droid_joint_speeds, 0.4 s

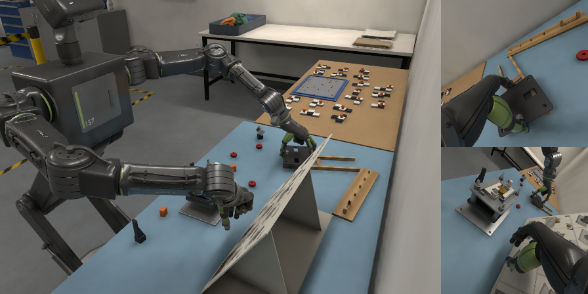R joints 85 18 -94 52 125 -67 -71, 576 -49 73, 0 0 -100, -10 99 0, 31, tips 15 24 125, 24 70 125, 6 69 125, -10 40 66, -21 39 59. L joints 94 55 -117 76 65 -42 59, 610 418 34, 0 0 -100, -95 -32 0, 91, tips 15 5 124, 24 -101 125, 6 -101 125, -10 -41 58, -21 -40 53. Torso joints 375. Base. Camera 882 -639 673, -43 76 -50, 88 48 -2

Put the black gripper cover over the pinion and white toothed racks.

[0.00, -0.01, 0.00, -0.02, 0.00, -0.01, -0.01, 0.68, 0.000, 0.000, 0.000, 0.000, 0.000, 0.000, 0.000, 0.000, 0.000, 0.000, 0.000, 0.000, 0.000, 0.000, 0.000, 0.30, 0.67, -0.02, 0.59, 0.58, 0.16, -1.43, 0.21, 0.000, 0.000, 0.000, 0.000, 0.000, 0.000, 0.000, 0.000, 0.000, -0.002, -0.003, -0.003, -0.001, -0.002, -0.002, 0.000, 0.000, 0.000, 0.000]
